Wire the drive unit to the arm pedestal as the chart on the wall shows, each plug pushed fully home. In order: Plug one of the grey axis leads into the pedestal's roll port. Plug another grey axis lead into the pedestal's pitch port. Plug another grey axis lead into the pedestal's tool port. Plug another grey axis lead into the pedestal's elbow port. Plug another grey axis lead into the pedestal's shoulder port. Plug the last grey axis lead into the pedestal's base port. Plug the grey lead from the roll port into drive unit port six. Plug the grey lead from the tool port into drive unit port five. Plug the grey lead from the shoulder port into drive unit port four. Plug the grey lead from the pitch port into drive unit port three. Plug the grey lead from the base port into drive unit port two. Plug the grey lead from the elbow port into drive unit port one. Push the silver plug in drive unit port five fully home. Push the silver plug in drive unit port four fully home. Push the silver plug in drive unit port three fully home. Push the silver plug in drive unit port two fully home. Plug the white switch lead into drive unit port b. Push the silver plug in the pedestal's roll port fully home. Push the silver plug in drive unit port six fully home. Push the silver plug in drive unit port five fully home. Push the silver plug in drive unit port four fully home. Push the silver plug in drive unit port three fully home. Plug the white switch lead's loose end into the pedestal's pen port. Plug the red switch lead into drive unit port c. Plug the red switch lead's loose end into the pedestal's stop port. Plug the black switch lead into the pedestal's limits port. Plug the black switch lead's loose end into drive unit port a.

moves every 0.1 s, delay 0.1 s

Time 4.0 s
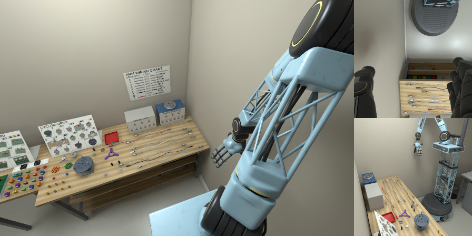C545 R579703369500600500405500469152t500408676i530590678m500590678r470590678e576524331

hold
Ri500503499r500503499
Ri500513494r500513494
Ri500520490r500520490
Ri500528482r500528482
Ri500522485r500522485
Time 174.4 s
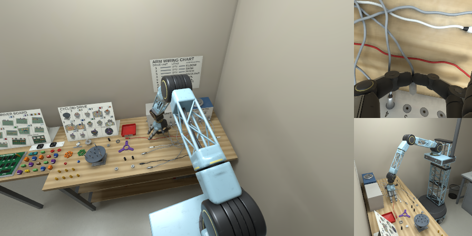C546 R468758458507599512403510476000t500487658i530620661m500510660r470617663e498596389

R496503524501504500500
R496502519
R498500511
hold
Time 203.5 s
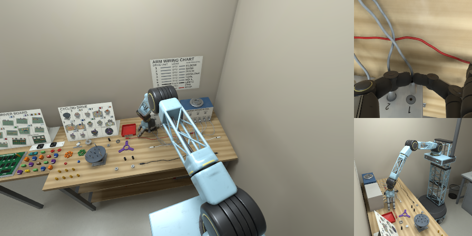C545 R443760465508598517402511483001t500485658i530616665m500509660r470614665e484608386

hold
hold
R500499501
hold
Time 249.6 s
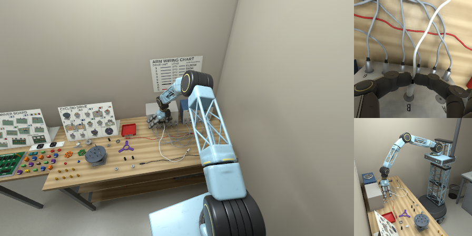C545 R470743474493599511404496472000t500486657i530620661m500510659r470620661e521595394

Ri500492506r500492506
Ri500492506r500492506
Rt500517490i500492505r500492505
Ri500492505r500492505
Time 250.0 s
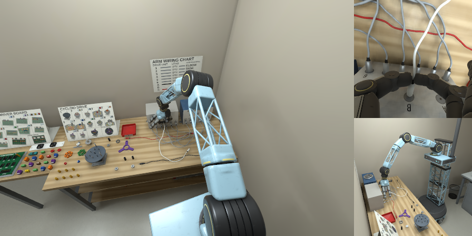C545 R470743474493599511404496473000t500487657i530611667m500510659r470611668e521595394

R499499502i500492505r500492505
R499498504i500492505r500492505
R498498507i500492504
R498499509
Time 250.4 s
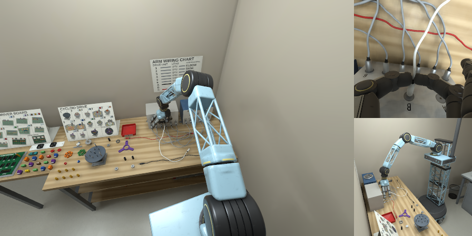C545 R470743474493599511404496473000t500487657i530602673m500510659r470602674e521595395

R498499511
R498499512i500497501
hold
R498499508
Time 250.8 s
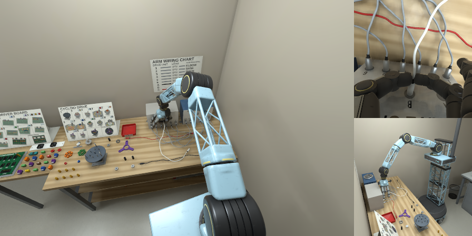C545 R470743476493599511404496473000t500487657i530596676m500510659r470599675e521596395

hold
hold
hold
R499499504
R500500501t500512493i500506497m500480487r500505497
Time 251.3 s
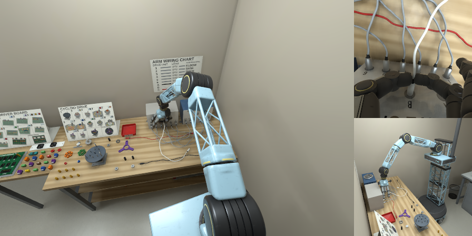C545 R470743476493599511404496473000t500487657i530595676m500510659r470599675e521597395

R500500501t500501498i500517491m500495496r500516489
Rt500493501i500523487m500507501r500518488
Rt500492501i500520487m500509501r500516489
Rt500492501i500514489m500509501r500513490
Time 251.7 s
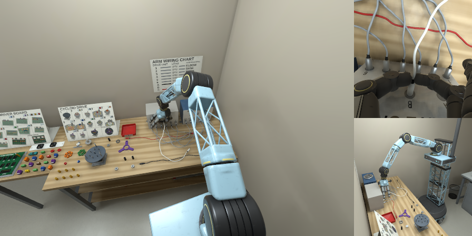C545 R470743476493599512404496473006t500484657i530613666m500513659r470614665e521596395

Ri500509493m500505501
R500499499t500498500
R501495498
R501490496t500501500m500499500r500501499
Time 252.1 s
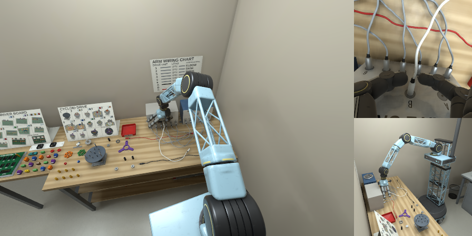C545 R470743476493599511404496472018t500478658i530625657m500520660r470624658e521596395

R502483490
R503478483
R508476475
R514479468499501499500
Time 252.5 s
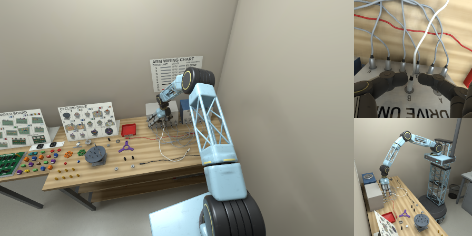C546 R471737472493599511404496472017t500479657i530624658m500519660r470624657e522589392

R518481464499504499500
R519482465499508499500
R521484469498513498500
R522488475497517497500
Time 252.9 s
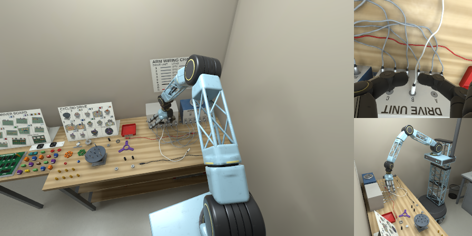C545 R477729459494599512403497478017t500479657i530624658m500519660r470624657e524573386

R524491481497519497500
R527494485498519497500
R530495487498519496500
R531497490497519496500
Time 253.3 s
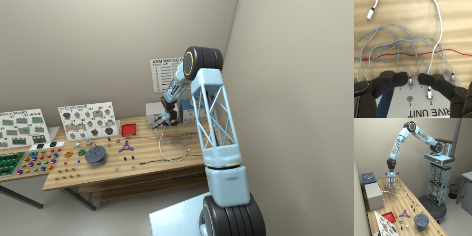C545 R487725450500599510400500503017t500479657i530624658m500519660r470624657e522564380

R531498493497519497500
R532499494498519497500
R533500495498519497500
R532500495498519497500
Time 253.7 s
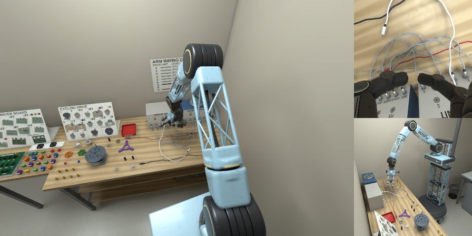C546 R500724447506600506405504529017t500479657i530624658m500519660r470624657e521560378

R533501497498519496500
R533502498498519496500
R532502499498519497500
R533503499498519497500
